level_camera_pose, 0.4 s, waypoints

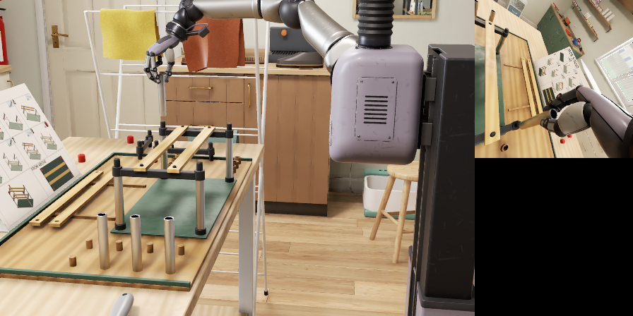R -200 264 1696, 0 100 0, -90 0 -44, 11, tips 13 26 104, 21 49 106, 5 51 105, -8 35 47. Base. Camera 556, 0 27 96, 100 0 0
R450566674500600500410500456011t500500500i500500500m500500500r500500500 B500500500

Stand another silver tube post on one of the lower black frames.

R450569674498600497410497456000t501512497i498492497m500495498r499501500
